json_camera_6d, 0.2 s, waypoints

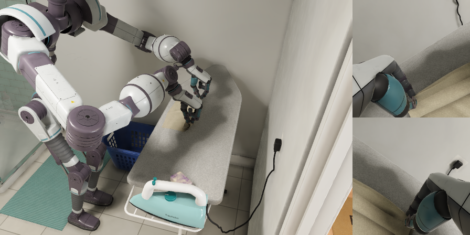R 70 13 1385, -1 81 59, 97 15 -20, 0, tips 21 45 154, 25 63 155, 9 55 79. L 126 -117 1565, -1 81 59, -97 -14 17, 0, tips 22 -50 151, 25 -69 153, 9 -56 79. Camera 1755, 1 -81 -59
{"right": {"position": [0.070, 0.013, 1.385], "rotation": [0.246, -0.568, 0.785, 0.969, 0.149, -0.196], "gripper": 0.000, "thumb": [0.021, 0.045, 0.154], "index": [0.025, 0.063, 0.155], "middle": [0.009, 0.055, 0.079]}, "left": {"position": [0.126, -0.117, 1.565], "rotation": [-0.222, 0.570, -0.791, -0.975, -0.138, 0.175], "gripper": 0.000, "thumb": [0.022, -0.050, 0.151], "index": [0.025, -0.069, 0.153], "middle": [0.009, -0.056, 0.079]}}

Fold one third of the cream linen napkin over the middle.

{"right": {"position": [0.069, 0.012, 1.385], "rotation": [0.246, -0.568, 0.785, 0.969, 0.148, -0.196], "gripper": 0.000, "thumb": [0.024, 0.070, 0.145], "index": [0.029, 0.042, 0.146], "middle": [0.009, 0.055, 0.079]}, "left": {"position": [0.125, -0.118, 1.565], "rotation": [-0.222, 0.571, -0.791, -0.975, -0.137, 0.175], "gripper": 0.000, "thumb": [0.023, -0.063, 0.146], "index": [0.027, -0.055, 0.147], "middle": [0.009, -0.056, 0.079]}}
